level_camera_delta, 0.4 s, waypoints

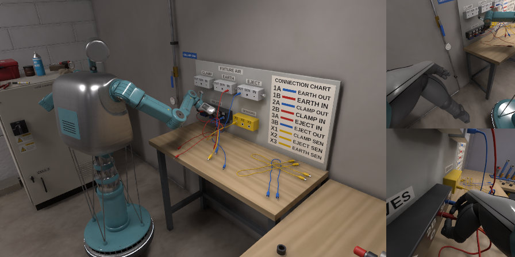R 113 667 1634, 46 82 34, 61 -1 -79, 7, tips 18 31 106, 18 61 109, 6 45 63. L -707 560 1871, 21 91 -36, -87 0 -50, 96, tips 15 12 123, 21 -106 124, 4 -106 125. Base. Camera 790, -2 41 91, 100 6 0

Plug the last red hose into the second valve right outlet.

R498495498500500500505t500497500i500505499m500498511 L500500500
